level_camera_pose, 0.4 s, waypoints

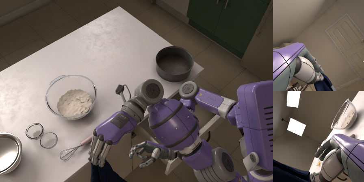R 5 991 354, -71 -17 -68, -69 0 72, 40, tips 15 19 124, 24 74 125, 6 74 125, -10 40 67. L -108 648 240, -43 71 -56, 44 71 56, 0, tips 13 -40 125, 20 -49 125, 3 -50 126, -12 -47 122. Camera 2047, 0 82 57, 100 0 0
R501748339429483432431500572040t500500500i500500500m500500500r500500500 L473662310457571444544571556000t500500500i500500500m500500500r500500500

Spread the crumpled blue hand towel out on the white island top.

R495747333420483443442500581031t500505500i500495500m500495500 Lt505472488i499517492m502509495r500499500
